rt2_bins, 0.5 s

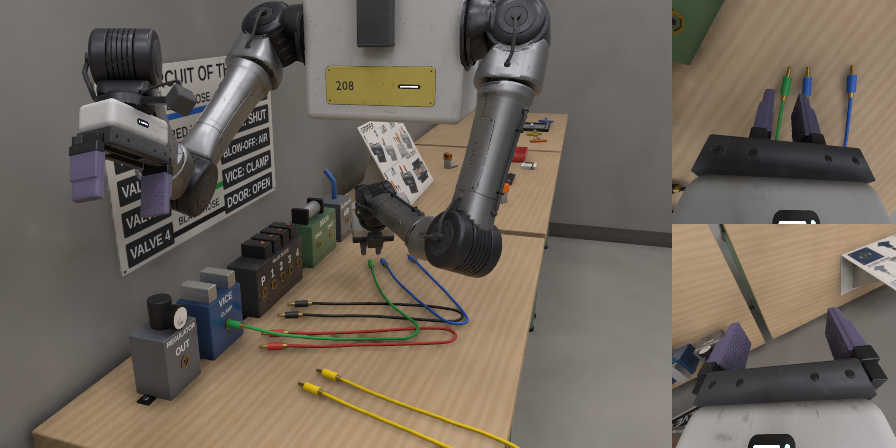R 636 -133 392, 44 20 -87, 90 -9 43, 94. L -125 -90 67, -51 -25 -83, -44 90 0, 24. Base. Camera 1179 352 585, -88 -36 -32, -37 93 -2

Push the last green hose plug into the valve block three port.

0 128 128 128 128 128 128 0 115 126 94 127 127 123 204 128 128 128
